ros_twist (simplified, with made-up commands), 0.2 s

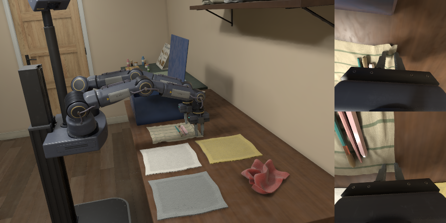R 689 -138 14, 0 0 -100, 100 0 0, 22. L 682 61 15, 0 0 -100, 100 0 0, 23. Base. Camera 247 -1635 711, 17 93 -33, 98 -20 -8

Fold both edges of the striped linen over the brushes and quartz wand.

right_twist: {linear: {x: -0.003, y: 0.000, z: -0.012}, angular: {x: 0.00, y: 0.00, z: 0.00}}
right_gripper: {position: 0.022}
left_twist: {linear: {x: -0.002, y: -0.001, z: -0.011}, angular: {x: 0.00, y: 0.00, z: 0.00}}
left_gripper: {position: 0.020}
cmd_vel: {linear: {x: 0.000, y: 0.000}, angular: {z: 0.00}}
